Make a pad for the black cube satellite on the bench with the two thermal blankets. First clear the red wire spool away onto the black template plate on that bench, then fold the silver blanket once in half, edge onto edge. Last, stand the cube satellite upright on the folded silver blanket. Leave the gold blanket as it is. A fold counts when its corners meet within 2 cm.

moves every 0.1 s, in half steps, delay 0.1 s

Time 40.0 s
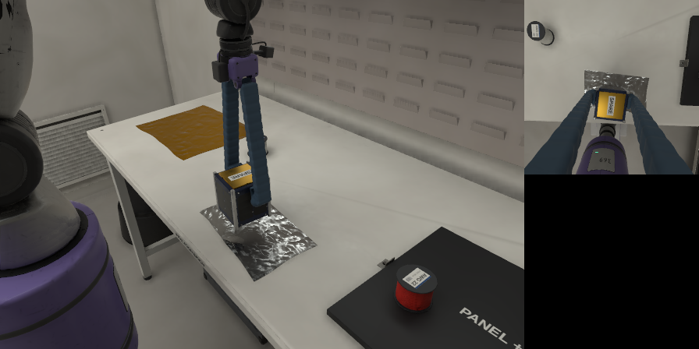C531 R486630444499600501552501415105e436434413

R506524493
R499518498
R498520501500500500534
R497510499
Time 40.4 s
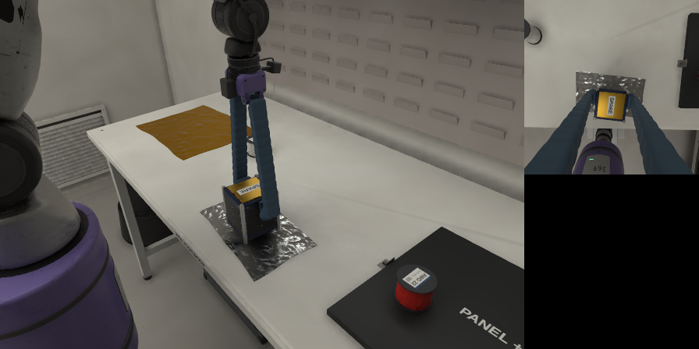C531 R488636443500600500552500415105e440436415

hold
hold
hold
hold
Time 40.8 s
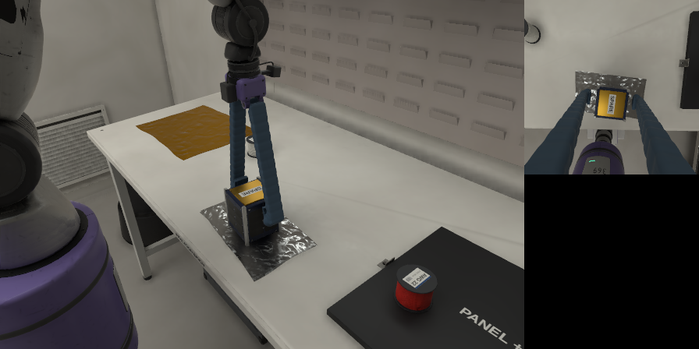C531 R488638443500600500552500415140e441437416

R499480498
R499458498500500500504
R497436499
R497422499500500500504
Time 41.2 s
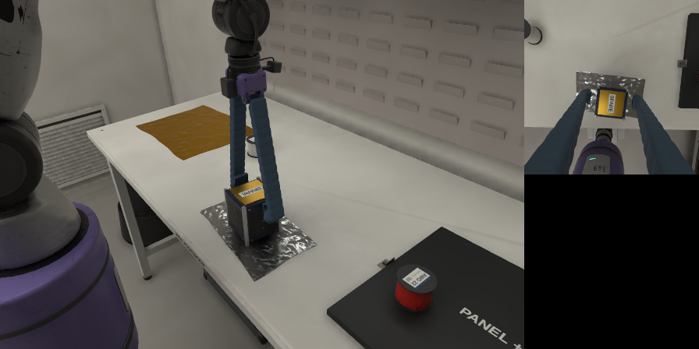C531 R488634443500600500552500415143e438435414

R500410500
R500408500
R499414498
R500424500498500501503
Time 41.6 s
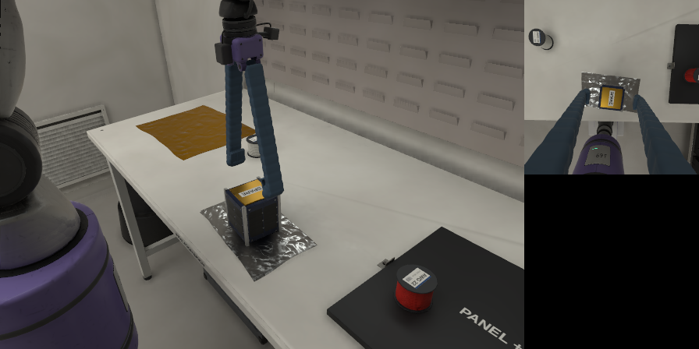C531 R488616443501600500552500415147e424429406

R500442500
R498462501
R500480500501500502500
hold
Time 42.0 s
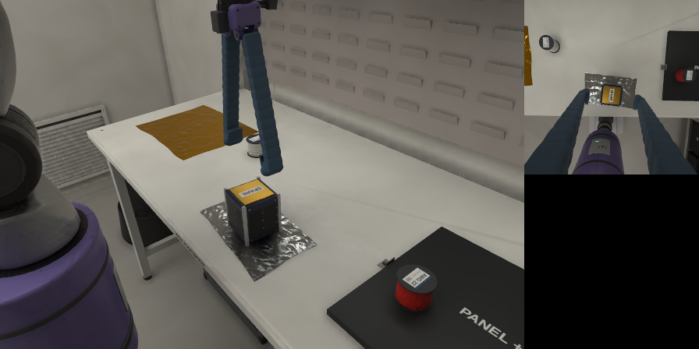C531 R488603443501600500552499415150e415427402

hold
hold
hold
hold
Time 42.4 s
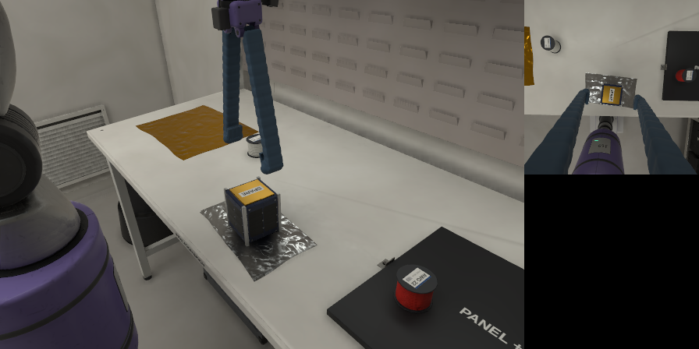C531 R488603443500600500552500415150e415427402

hold
hold
hold
hold
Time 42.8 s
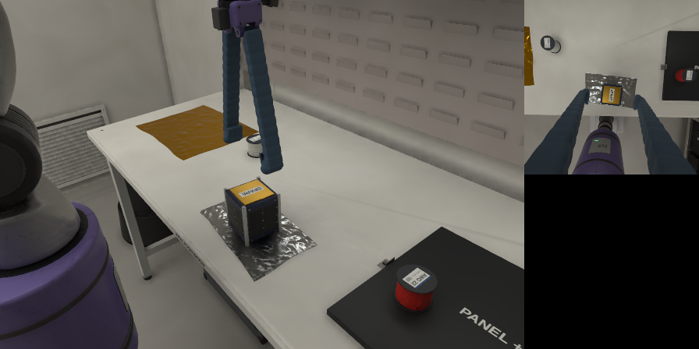C531 R488603443500600500552500415150e415427402

hold
hold
hold
hold
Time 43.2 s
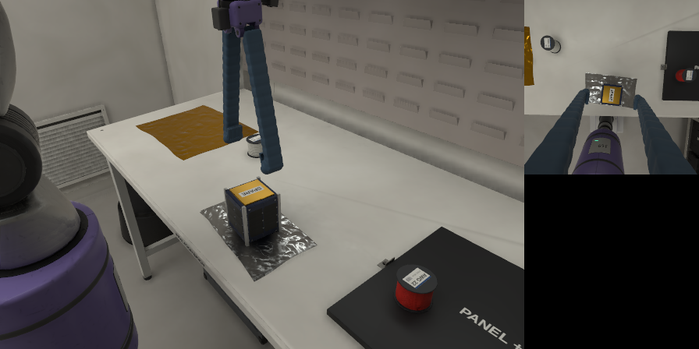C531 R488603443500600500552500415150e415427402

done
